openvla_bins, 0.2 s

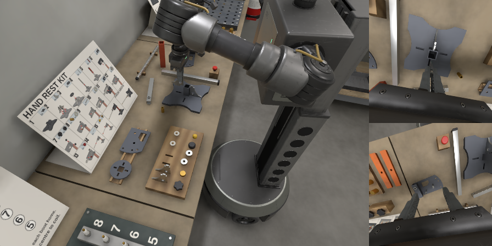R 52 -448 1132, -1 64 76, -28 73 -62, 60. L -19 -201 1037, -1 65 76, -32 72 -61, 5. Base. Camera 771, 1 -64 -77

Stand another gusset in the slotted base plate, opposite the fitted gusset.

128 128 128 128 128 128 140 128 135 136 128 128 128 0 128 128 128
